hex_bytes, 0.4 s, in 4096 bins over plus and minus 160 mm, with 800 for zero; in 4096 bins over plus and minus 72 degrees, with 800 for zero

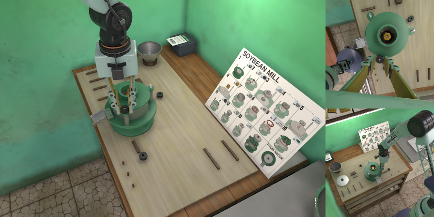R -136 646 637, 0 100 0, 99 0 11, 31. Base. Camera 835, 0 72 70, 100 0 0

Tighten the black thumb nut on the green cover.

7FE7F8803801802BF6E8E800800800
